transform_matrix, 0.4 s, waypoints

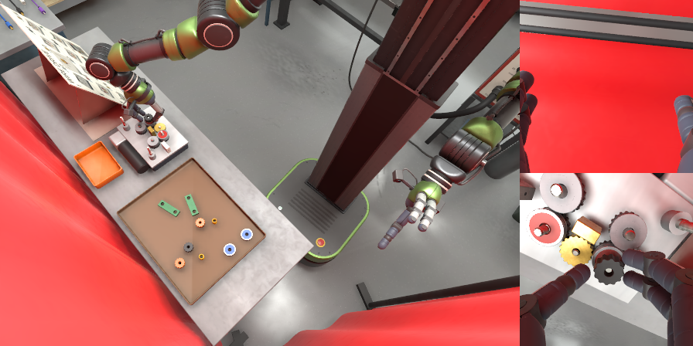R 450 -569 945, 2 0 -100, 52 -86 0, 30, tips 0 -24 145, 12 23 147, -12 23 147. L 360 214 1216, 100 0 7, 7 0 -100, 126, tips 0 75 145, 12 -74 147, -12 -74 147. Base. Camera 715 82 1857, -36 -24 -90, -67 74 7
right matrix: 0.856 0.516 0.016 0.450 0.516 -0.856 0.005 -0.569 0.016 0.005 -1.000 0.945; gripper: 0.030; thumb: 0.000 -0.024 0.145; index: 0.012 0.023 0.147; middle: -0.012 0.023 0.147
left matrix: 0.002 0.071 0.997 0.360 -1.000 0.000 0.002 0.214 0.000 -0.997 0.071 1.216; gripper: 0.126; thumb: 0.000 0.075 0.145; index: 0.012 -0.074 0.147; middle: -0.012 -0.074 0.147
base: 0.000 0.000 0.000

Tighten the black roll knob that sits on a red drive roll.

right matrix: 0.008 1.000 0.001 0.448 1.000 -0.008 -0.001 -0.571 -0.001 0.001 -1.000 0.946; gripper: 0.029; thumb: 0.000 -0.025 0.145
left matrix: 0.002 0.073 0.997 0.360 -1.000 -0.002 0.002 0.214 0.002 -0.997 0.073 1.216
